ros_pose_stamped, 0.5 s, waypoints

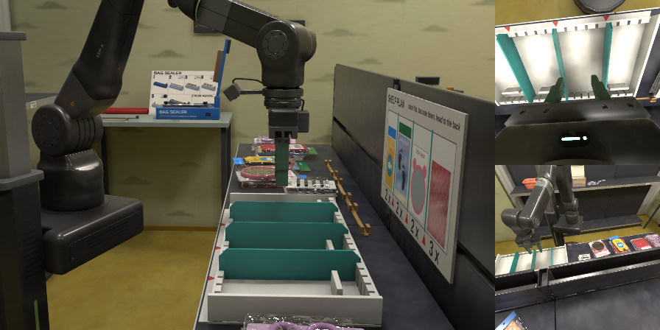R -35 -557 120, 0 0 -100, 93 37 0, 52. Base. Camera -909 -870 342, 90 39 -22, 40 -92 0
pose: {position: {x: -0.0348, y: -0.5567, z: 0.1202}, orientation: {x: -0.560, y: -0.828, z: 0.002, w: 0.000}}
gripper: {position: 0.0523}
base: {forward: 0.0000, left: 0.0000, turn_left: 0.000}

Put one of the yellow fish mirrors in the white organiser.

pose: {position: {x: 0.1006, y: -0.5053, z: 0.1155}, orientation: {x: -0.548, y: -0.837, z: -0.001, w: 0.000}}
gripper: {position: 0.0653}
